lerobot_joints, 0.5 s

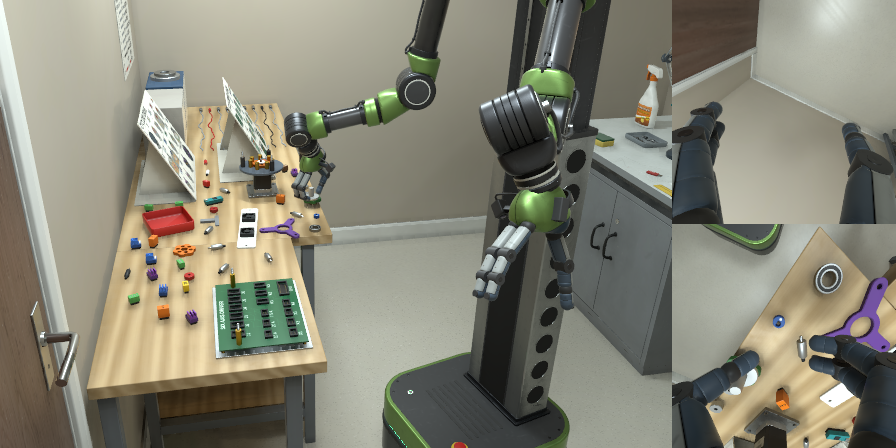R joints 25 3 73 -30 -99 -51, 368 -413 866, 3 0 -100, 89 46 3, 49, tips 0 -33 130, 12 32 132, -12 32 132. L joints 41 37 76 -30 -114 -46, 532 686 1184, 33 34 -88, -94 6 -33, 126, tips 0 75 145, 12 -74 147, -12 -74 147. Torso joints 843. Base. Camera 1101 1258 1654, -40 -81 -43, -90 44 1
{"right_j1.pos": 25.3, "right_j2.pos": 2.5, "right_j3.pos": 73.4, "right_j4.pos": -30.2, "right_j5.pos": -99.5, "right_j6.pos": -50.8, "right_grip.pos": 38, "right_thumb_x.pos": 0.0, "right_thumb_y.pos": -33.3, "right_thumb_z.pos": 130.4, "right_index_x.pos": 11.5, "right_index_y.pos": 32.4, "right_index_z.pos": 131.8, "right_middle_x.pos": -11.5, "right_middle_y.pos": 32.2, "right_middle_z.pos": 131.8, "left_j1.pos": 41.0, "left_j2.pos": 36.6, "left_j3.pos": 76.3, "left_j4.pos": -30.0, "left_j5.pos": -113.7, "left_j6.pos": -46.0, "left_grip.pos": 100, "left_thumb_x.pos": 0.0, "left_thumb_y.pos": 75.2, "left_thumb_z.pos": 145.4, "left_index_x.pos": 11.5, "left_index_y.pos": -74.1, "left_index_z.pos": 146.5, "left_middle_x.pos": -11.5, "left_middle_y.pos": -74.1, "left_middle_z.pos": 146.5, "t1.pos": 843.1, "forward.pos": 0.0, "left.pos": 0.0, "turn_left.pos": 0.0}

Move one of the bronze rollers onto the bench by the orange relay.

{"right_j1.pos": 29.5, "right_j2.pos": 6.6, "right_j3.pos": 70.0, "right_j4.pos": -20.4, "right_j5.pos": -106.9, "right_j6.pos": -33.5, "right_grip.pos": 39, "right_thumb_x.pos": 0.0, "right_thumb_y.pos": -32.8, "right_thumb_z.pos": 130.0, "right_index_x.pos": 11.5, "right_index_y.pos": 32.7, "right_index_z.pos": 131.9, "right_middle_x.pos": -11.5, "right_middle_y.pos": 31.8, "right_middle_z.pos": 131.4, "left_j1.pos": 41.0, "left_j2.pos": 36.6, "left_j3.pos": 76.3, "left_j4.pos": -30.0, "left_j5.pos": -113.7, "left_j6.pos": -46.0, "left_grip.pos": 100, "left_thumb_x.pos": 0.0, "left_thumb_y.pos": 75.2, "left_thumb_z.pos": 145.4, "left_index_x.pos": 11.5, "left_index_y.pos": -74.1, "left_index_z.pos": 146.5, "left_middle_x.pos": -11.5, "left_middle_y.pos": -74.1, "left_middle_z.pos": 146.5, "t1.pos": 843.1, "forward.pos": 0.0, "left.pos": 0.0, "turn_left.pos": 0.0}
